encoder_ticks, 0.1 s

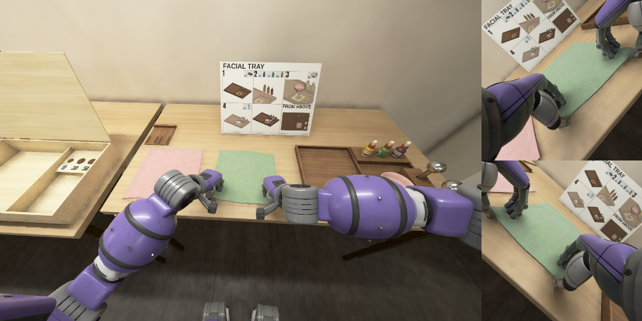R joints 83 45 -97 126 16 -74 84, 407 -78 16, 1 0 -100, 98 18 1, 25, tips 15 26 124, 22 66 125, 4 66 124, -13 66 122. L joints 28 26 -27 125 13 -78 20, 419 104 16, 1 0 -100, -95 30 -1, 25, tips 15 -27 125, 21 -67 125, 4 -66 125, -13 -67 122. Torso joints 441. Base. Head 3 51. Camera 157 4 520, 63 3 -77, 5 -100 0
2989,2556,939,3485,2225,1207,3008,25,15,26,124,22,66,125,4,66,124,-13,66,122,2365,2339,1740,3469,2199,1159,2279,25,15,-27,125,21,-67,125,4,-66,125,-13,-67,122,441,0,0,2048,2080,2623

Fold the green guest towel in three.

2992,2554,943,3471,2236,1217,3000,12,15,33,124,21,61,125,4,60,125,-13,60,122,2376,2335,1740,3453,2204,1159,2275,20,15,-32,123,21,-63,125,4,-66,125,-13,-62,122,441,0,0,2048,2080,2624
